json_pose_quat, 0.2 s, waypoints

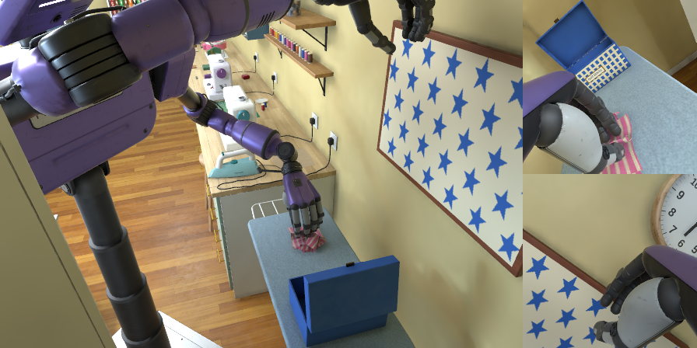R 789 508 1717, 37 37 -85, 60 60 53, 31, tips 26 54 218, 37 110 219, 7 110 219, -22 111 213, -48 114 191. L 483 537 914, 17 -17 -97, -69 68 -24, 16, tips 27 -61 217, 37 -102 220, 7 -104 219, -22 -105 213, -49 -110 191. Camera 1003 -496 1944, -47 70 -54, 85 52 -6
{"right": {"position": [0.789, 0.508, 1.717], "rotation": [0.106, 0.368, 0.888, 0.253], "gripper": 0.031, "thumb": [0.026, 0.054, 0.218], "index": [0.037, 0.110, 0.219], "middle": [0.007, 0.110, 0.219], "ring": [-0.022, 0.111, 0.213], "little": [-0.048, 0.114, 0.191]}, "left": {"position": [0.483, 0.537, 0.914], "rotation": [0.047, -0.381, 0.917, -0.112], "gripper": 0.016, "thumb": [0.027, -0.061, 0.217], "index": [0.037, -0.102, 0.220], "middle": [0.007, -0.104, 0.219], "ring": [-0.022, -0.105, 0.213], "little": [-0.049, -0.110, 0.191]}}

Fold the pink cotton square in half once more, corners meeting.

{"right": {"thumb": [0.026, 0.053, 0.218], "middle": [0.007, 0.111, 0.219], "ring": [-0.022, 0.110, 0.213]}, "left": {"position": [0.483, 0.536, 0.915], "gripper": 0.043, "thumb": [0.027, -0.047, 0.218], "index": [0.037, -0.116, 0.219], "middle": [0.007, -0.115, 0.219], "ring": [-0.022, -0.116, 0.213], "little": [-0.048, -0.119, 0.191]}}
